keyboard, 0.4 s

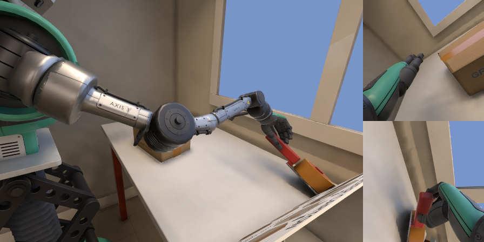R 364 311 607, 42 84 -34, 61 1 79, 20, tips 8 25 125, 22 60 124, 4 60 124, -12 53 119, -28 59 109. L -297 319 906, 34 89 30, -65 45 -61, 30, tips 55 -104 74, 27 -143 96, 5 -154 102, -18 -145 97, -40 -123 85. Base. Camera 435, 0 34 94, 100 -1 0

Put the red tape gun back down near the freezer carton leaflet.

R> a8 f57 w6 i3 j4 x18 thumb -1 -3 0 index 0 -1 0 middle 0 1 0 ring 0 2 1
